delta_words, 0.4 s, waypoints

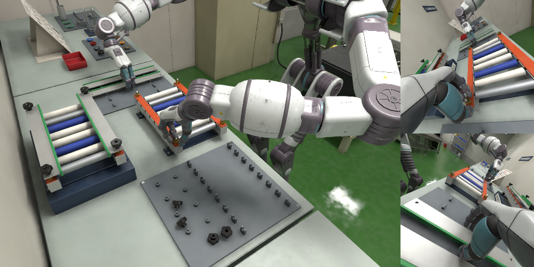R -350 692 1178, 1 100 -2, 53 -2 -85, 53, tips 21 22 153, 34 94 155, 9 95 155. L -77 637 705, -1 100 0, 79 1 -61, 21, tips 21 -37 153, 34 -79 154, 9 -79 155. Base. Camera 723, 0 66 76, 100 0 0

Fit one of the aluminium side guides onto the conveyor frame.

R right 1 down 5 tipaway 0 close 1t500501500i500499500m500500500 L right 0 close 1t500500500i500500500m500500500 B500500500
